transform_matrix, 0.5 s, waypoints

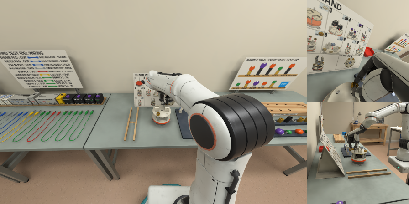R 645 73 114, 1 -4 -100, 73 -68 4, 2, tips 20 49 176, 23 82 178, 9 62 99, -14 57 88, -29 56 79. Base. Camera 27 158 620, 78 1 -62, 1 -100 0
matrix: 0.680 0.733 0.007 0.645 0.732 -0.679 -0.044 0.073 -0.028 0.036 -0.999 0.114; gripper: 0.002; thumb: 0.020 0.049 0.176; index: 0.023 0.082 0.178; middle: 0.009 0.062 0.099; ring: -0.014 0.057 0.088; little: -0.029 0.056 0.079
base: 0.000 0.000 0.000

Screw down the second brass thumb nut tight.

matrix: 0.931 0.366 0.008 0.645 0.366 -0.929 -0.048 0.072 -0.010 0.047 -0.999 0.110; gripper: 0.000; thumb: 0.023 0.069 0.170; index: 0.026 0.063 0.171; middle: 0.009 0.063 0.091; ring: -0.014 0.059 0.081; little: -0.030 0.058 0.073
